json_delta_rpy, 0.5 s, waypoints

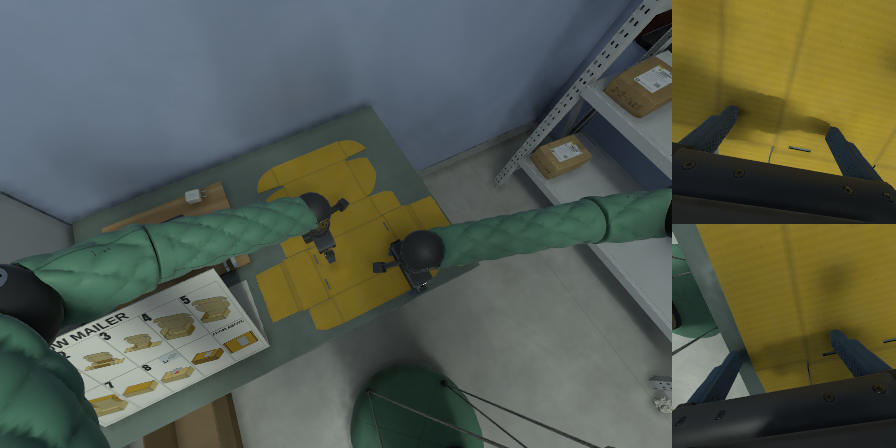R 515 -106 825, 4 0 -100, 100 0 4, 110. L 692 56 824, 0 -5 -100, -100 0 0, 110. Base. Camera 393 127 1655, 37 -14 -92, -43 -90 -3

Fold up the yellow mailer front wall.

{"right": {"position": {"x": -0.1, "y": 1.1, "z": -10.4}, "rotation": {"roll": 0.5, "pitch": -0.4, "yaw": 0.0}}, "left": {"position": {"x": 0.1, "y": 0.6, "z": -14.5}, "rotation": {"roll": 0.0, "pitch": -0.1, "yaw": 0.0}}}
